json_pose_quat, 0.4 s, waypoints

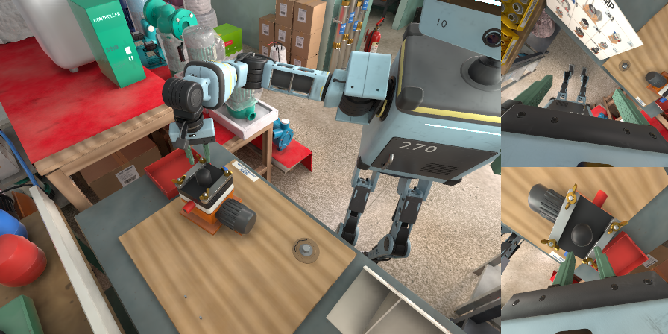R 327 -656 237, 0 0 -100, 43 -90 0, 36. L 432 -20 479, 0 0 -100, 0 -100 0, 110. Base. Camera 782 -348 772, -64 -22 -74, -28 96 -3
{"right": {"position": [0.327, -0.656, 0.237], "rotation": [0.002, -0.975, -0.222, -0.003], "gripper": 0.036}, "left": {"position": [0.432, -0.020, 0.479], "rotation": [0.001, 1.000, 0.001, 0.000], "gripper": 0.110}, "base": [0.000, 0.000, 0.000]}

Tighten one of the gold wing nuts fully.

{"right": {"position": [0.289, -0.675, 0.220], "rotation": [0.003, -0.845, -0.535, -0.002]}}
